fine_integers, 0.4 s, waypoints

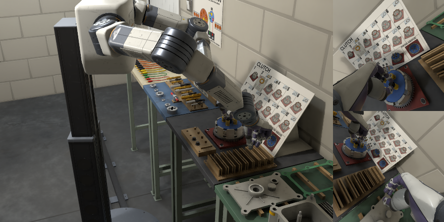R 566 -296 1022, 0 0 -100, 71 70 0, 10, tips 15 34 124, 23 59 125, 6 59 126, -10 40 66, -21 39 59. L 519 -5 979, 1 3 -100, -89 -45 -2, 0, tips 13 -35 124, 22 -56 126, 7 -44 69, -10 -40 61, -21 -39 55. Base. Camera 290 -1413 1746, -2 89 -46, 100 1 -2
56645,-29616,102194,-12181,-28952,11,1005,1533,3421,12435,2322,5921,12499,601,5932,12560,-1007,3996,6598,-2137,3917,5930,51880,-498,97913,-26522,16325,65,0,1300,-3525,12353,2165,-5590,12561,671,-4354,6885,-997,-4015,6137,-2084,-3938,5481,0,0,0

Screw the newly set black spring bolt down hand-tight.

56680,-29690,102185,-12180,-28953,6,1005,1611,3469,12436,2321,5924,12498,599,5929,12562,-1012,4003,6551,-2074,3927,5880,51825,-591,98018,-16655,26448,388,0,1941,-5144,11858,1896,-3871,11857,672,-4356,6405,-991,-4130,5673,-2131,-4061,5171,0,-7,-1
